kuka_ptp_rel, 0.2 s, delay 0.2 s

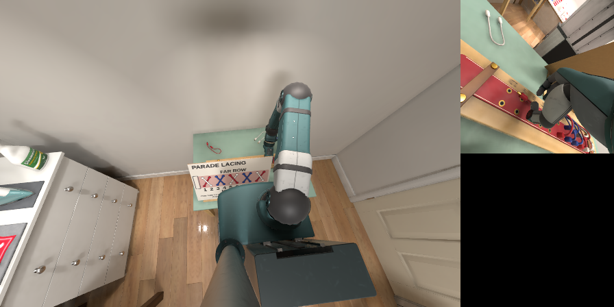R joints 16 72 95 51 170, 383 -101 44, 1 10 -99, -99 14 0, 9, tips 18 30 106, 18 64 108, 6 43 74. Torso joints 833. Base. Head -6 63. Camera 2 167 965, 45 -4 -89, -10 -100 0

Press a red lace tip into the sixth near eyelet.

PTP_REL {A1 0.01, A2 1.44, A3 -1.18, A4 -0.24, A5 0.00}
GRIP(1.4)
